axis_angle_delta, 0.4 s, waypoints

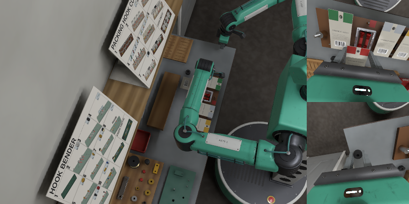R 440 -416 54, 0 0 -100, -1 100 0, 27. L 486 -118 70, 0 0 -100, -2 100 0, 69. Base. Camera 387 742 1755, 17 -38 -91, -95 -31 -4

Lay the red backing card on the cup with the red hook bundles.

right position: 0.0 0.0 0.0; gripper: 1.0
left position: -7.5 1.4 -1.8; rotation: 0.32 0.95 0.01 0.4; gripper: 6.0
base: 0.0 0.0 0.0
